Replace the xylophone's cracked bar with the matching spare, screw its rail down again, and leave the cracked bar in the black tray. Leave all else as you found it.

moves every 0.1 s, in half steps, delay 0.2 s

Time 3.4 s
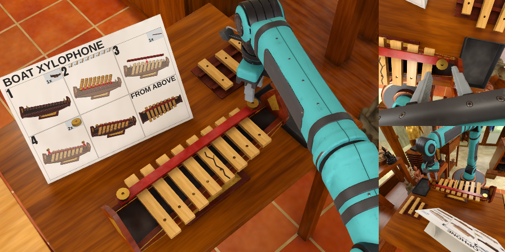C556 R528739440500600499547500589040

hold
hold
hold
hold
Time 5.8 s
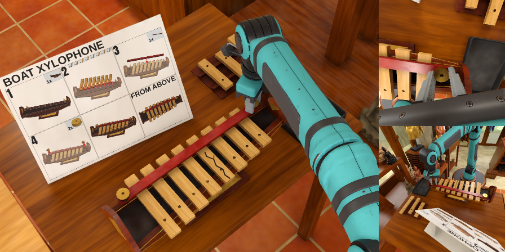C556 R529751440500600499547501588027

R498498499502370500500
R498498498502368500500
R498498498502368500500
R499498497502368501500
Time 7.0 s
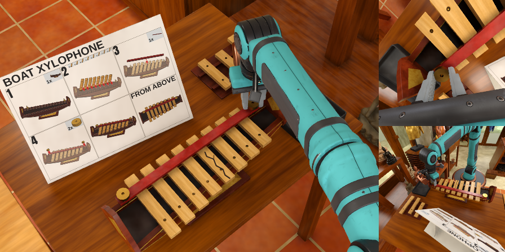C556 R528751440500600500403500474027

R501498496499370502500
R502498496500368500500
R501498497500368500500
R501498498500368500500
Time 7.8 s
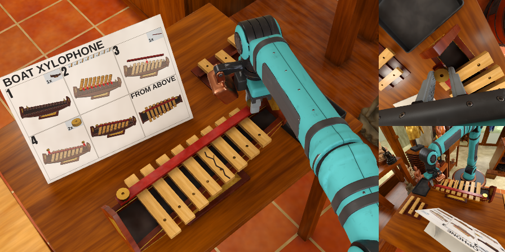C556 R528751439499600500535500406027

R500496497500370500500
R501496497500372500500
R501496497500406500500
R502498498500450500500
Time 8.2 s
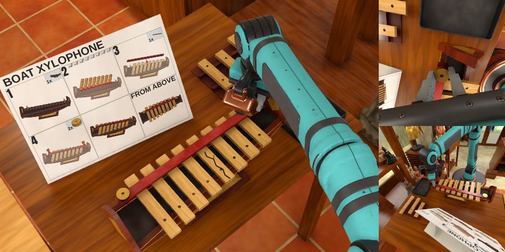C556 R528751439500600499593500463027

hold
hold
hold
R500498498500500500514
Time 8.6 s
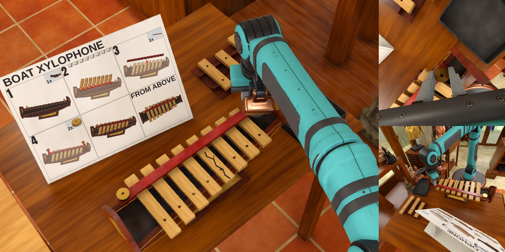C556 R528751440500600499600500504027

R500498498500500500511
hold
hold
R500496496502518500500
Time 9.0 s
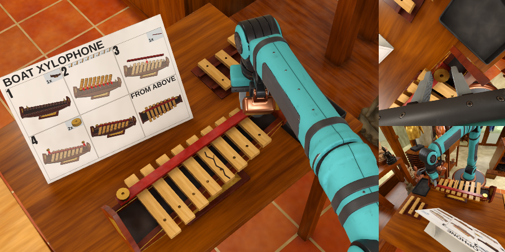C556 R529751440500600499600500504038

R500496496500558500500
R500496496500598502500
R500498498500620502500
R499498498500626500500
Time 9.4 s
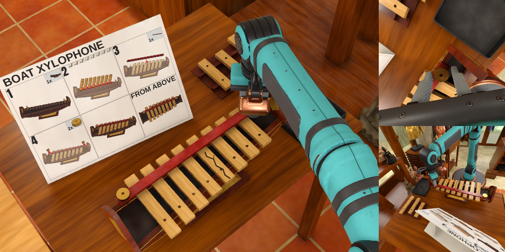C556 R529751439500600499599500483038

R499496498500628500500
R497498500500628500500
R498498499502626501500
R499498497499626502500
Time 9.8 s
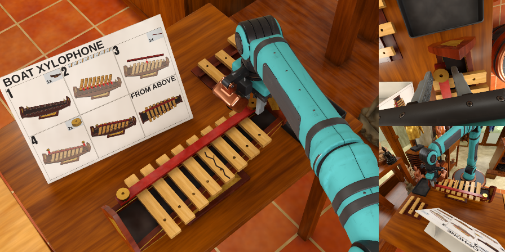C556 R528751439499600500557500418038

R501498498499626502500
R500498498500628502500
R500498500500628500500
R499496498500628500500
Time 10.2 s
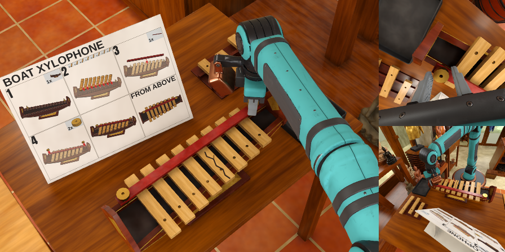C556 R528751439498600500480500402038

R499496498500626500500
R500498497500626500500
R501498498500626500500
R501498498500626500500
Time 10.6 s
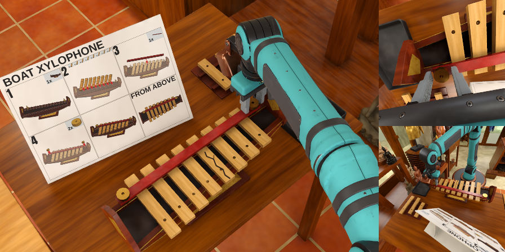C556 R528751440499600501416499446038

R501498498500626500500
R500496498500628500500
R500496498500628500500
R499496498500628500500
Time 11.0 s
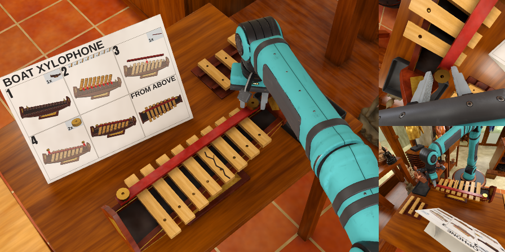C556 R528752440499600501403499523038

R499498498500626500500
R500498497500626500500
R500498497500626500500
R499498497499626502500
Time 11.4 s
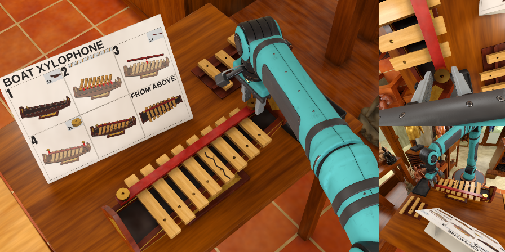C556 R528752440500600501450499587038

R500498498498626502500
R502498498498628500500
R502498498498620500500
R499496496500582500500
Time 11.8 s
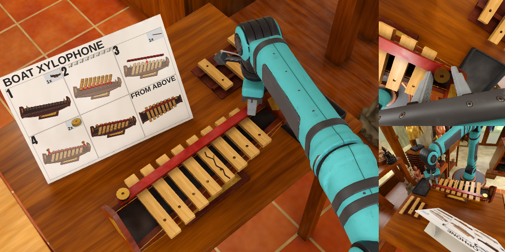C556 R528752440500600500527500596038

R499496496500540500485
hold
hold
R499498499
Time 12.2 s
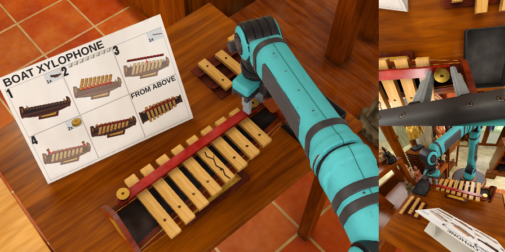C556 R529752440500600500568500573027

R499498499500492500500
R499498499500454500495
R499498499500412500500
R499498498500382500500
R499498498500374500500
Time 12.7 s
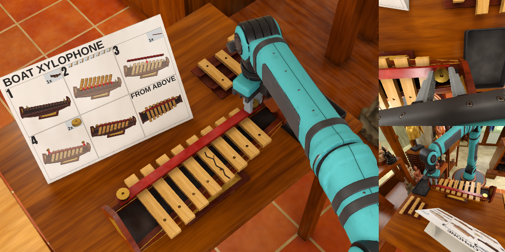C556 R529752440500600500562500579027

R499498496502372499500
R498498496502372500500
R498498496502372500500
R497498495501372498500
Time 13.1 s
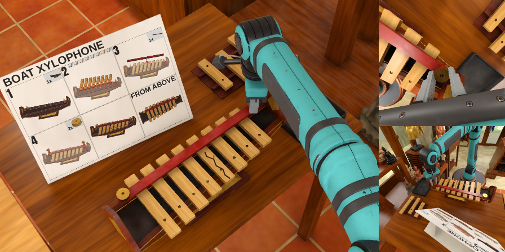C556 R529751440500600500491500600027

R497498496501372498500
R497498495501372498500
R498498494500372500500
R499498494500372500500
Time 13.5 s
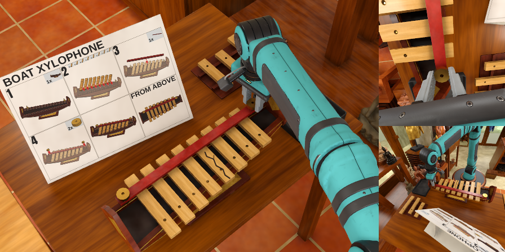C556 R528751440501600501422500562027

R498498494500372500500
R500496494500372500500
R499496494500372500500
R499496496500372500500
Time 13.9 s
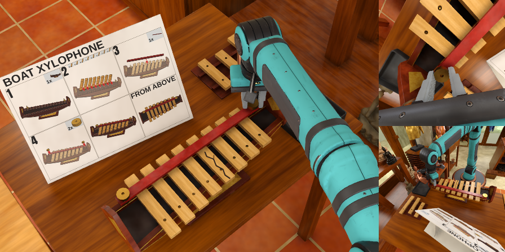C556 R528751440500600502401500487027

R500496496500372500500
R501496496499372499500
R501496494500372497500
R500496496501372497500
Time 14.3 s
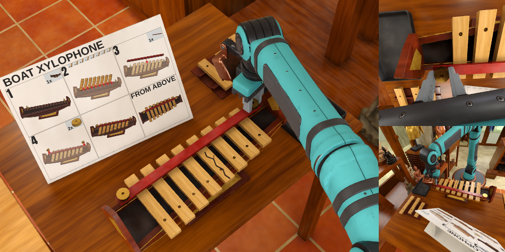C556 R528751440498600501441500419027

R501496496501374498500
R502496496500374500500
R501496496500374500500
R501496496501372498500
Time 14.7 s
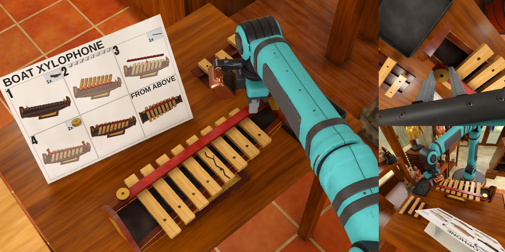C556 R528751440499600501518501402027

R500496496501372498500
R500496497501372499500
R501496497502374499500
R501496497502406499500
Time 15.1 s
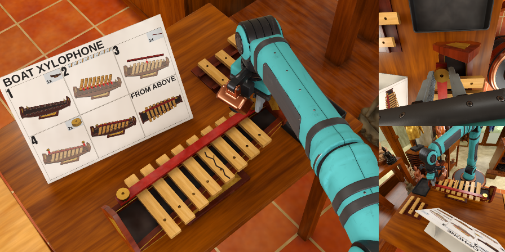C556 R528751439499600500583501444027

R500496498500450500500
R500496498500484498500
hold
hold
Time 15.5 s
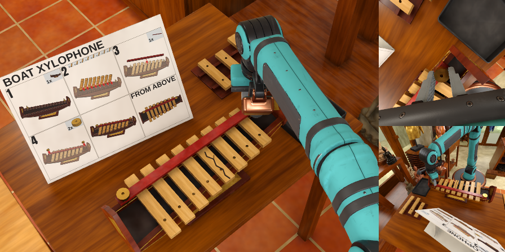C556 R528751439499600499600501502027

R500498498500500500514
R500498498500500500511
R500498498500502500500
R500498498500532500500
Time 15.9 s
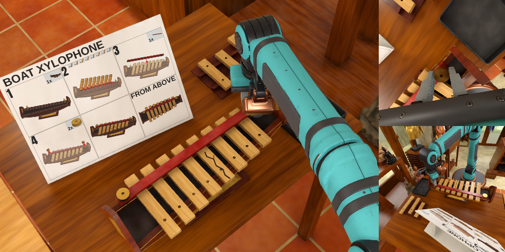C556 R528751439499600499600501504040

R500496498500576500500
R500496498500610500500
R500496498500624500500
R499498498500626500500
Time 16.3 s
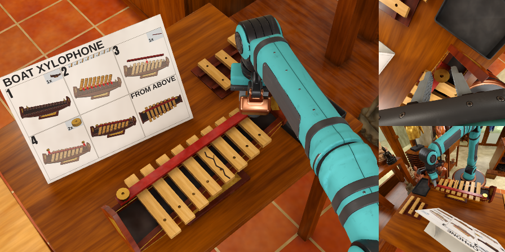C556 R528751440499600499599501485038

R499498498500628500500
R500498497501628501500
R500498497502628501500
R501498498502626501500
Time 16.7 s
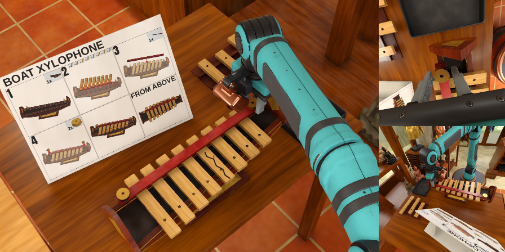C556 R528751439499600500558500419038

R500496498500626500500
R500496498500626500500
R500496498500626500500
R499498498500626500500
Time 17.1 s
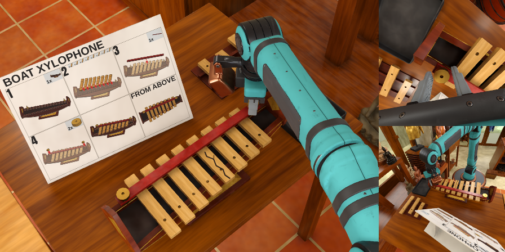C556 R528751439499600501482501402038

R501498497501628502500
R500498497501628501500
R499498497502628501500
R499498497500626500500
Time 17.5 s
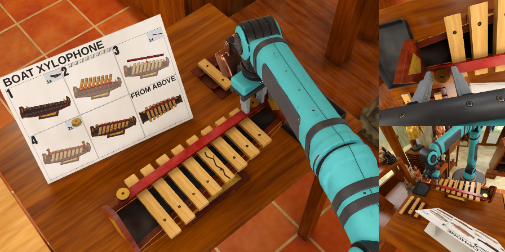C556 R528751440500600501417500445038

R500498498500626500500
R500496498500626500500
R500496498500626500500
R499496498500626500500
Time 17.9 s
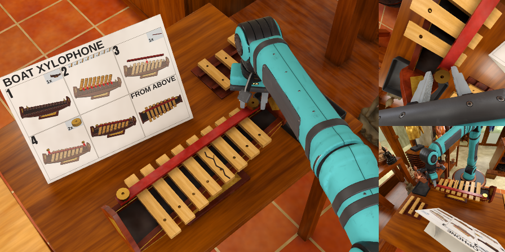C556 R528752440500600501402500522038

R500498497500628500500
R500498497500628500500
R499498497500628500500
R499498497500626500500
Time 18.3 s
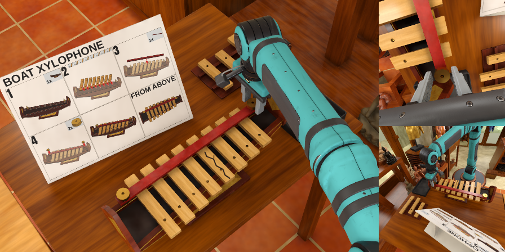C556 R528751440501600501448500585038

R498498498500626500500
R500498496498626500500
R499498498498606501500
R501498497500564500500
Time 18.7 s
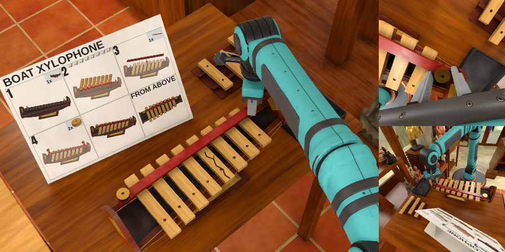C556 R528752440501600500526499597038

R500498497500526500485
hold
hold
hold
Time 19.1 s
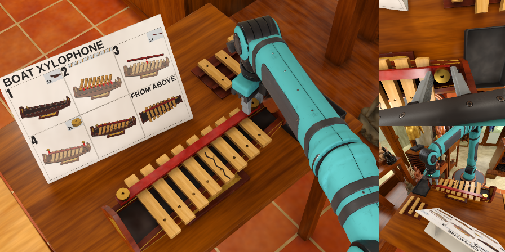C556 R529752440501600500568500573028

R500496497500478500495
R500496497500436500500
R499496499500398500500
R499496498500378500500
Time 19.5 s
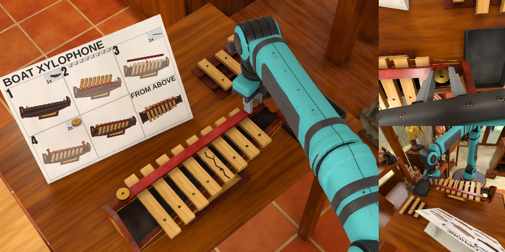C556 R529752440501600500563500578027

R499496498500374500500
R499496496500374500500
R500494496500374500500
R499494496500374500500
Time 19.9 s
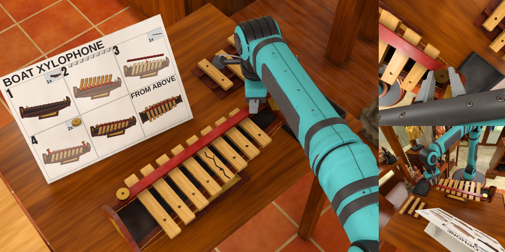C556 R529752440501600500492500600027

R500494496500372500500
R499496494501372498500
R499496496501372499500
R499496496500374500500
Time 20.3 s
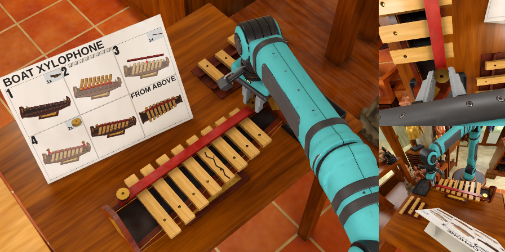C556 R528752440500600501423500564027

R500496494500374500500
R499496494500374498500
R500496494500372498500
R499496496498372498500
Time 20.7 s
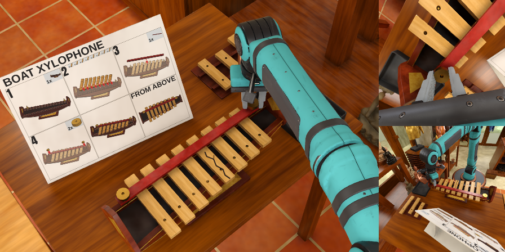C556 R528752440500600502401500489027

R500496496498372499500
R501496496498374499500
R500496497500374500500
R500496496499374498500
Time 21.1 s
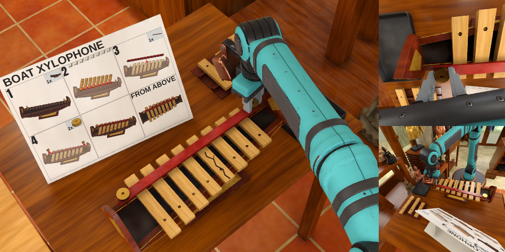C556 R528752440499600502440501420027

R500496496499372498500
R499496496500372498500
R500496496500372500500
R501496498500374500500
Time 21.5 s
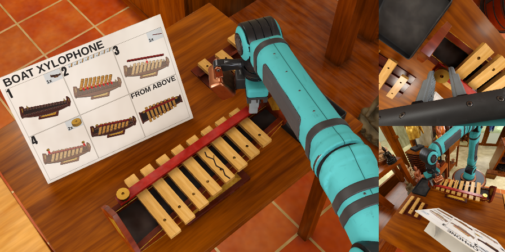C556 R528752439499600501515501401027

R501496498501374498500
R500496497501374498500
R500496497502372499500
R501496497500382500500
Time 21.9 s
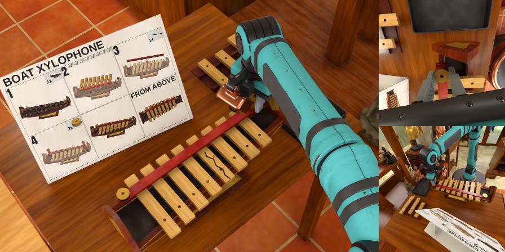C556 R528751439499600500582501442027

R499494498499422498500
R500496498500464498500
hold
hold
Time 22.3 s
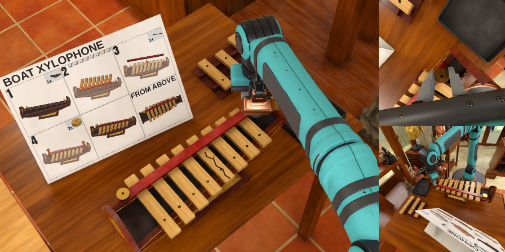C556 R528751439499600499600501502027

R498496498502500500515
R498496498502500500511
hold
R500496498
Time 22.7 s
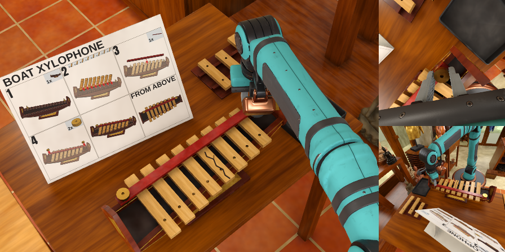C556 R528751440499600500600501504040

R500496498500502500500
R500496498500528500500
R500498498500572500500
R500498498500608500500
R502498498500624502500
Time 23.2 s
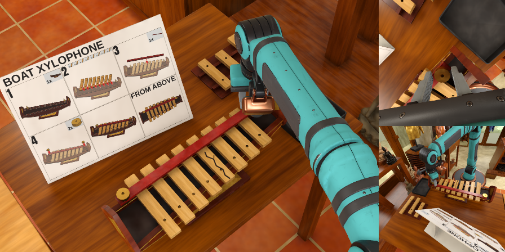C556 R528751440499600500600501500038

R501498497501626502500
R501498497501628502500
R499498499500628500500
R500498497499626502500
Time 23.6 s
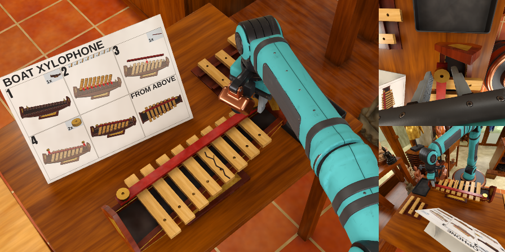C556 R528751439499600500575501434038

R499496497499626502500
R500496498501626502500
R500496498502628500500
R500498498500628500500
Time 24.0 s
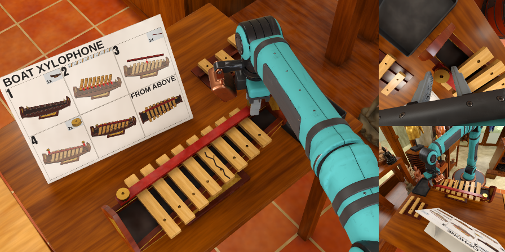C556 R528751439499600500504500400038

R499498498500626500500
R499498498501626502500
R500498497501626501500
R501498498500628500500
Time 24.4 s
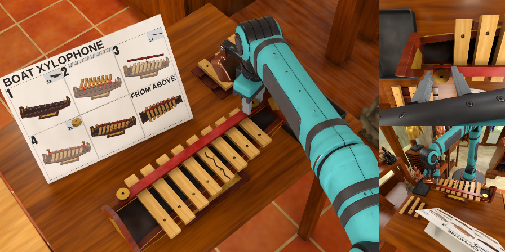C556 R528751440499600501431500428038

R501498498500628500500
R500498498500626500500
R500498496500626500500
R500498498500626500500
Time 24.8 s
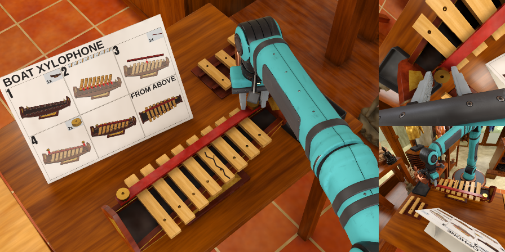C556 R528752440500600501400500500038

R499498498500628500500
R499498498500626500500
R500498497500626500500
R499498497500626500500
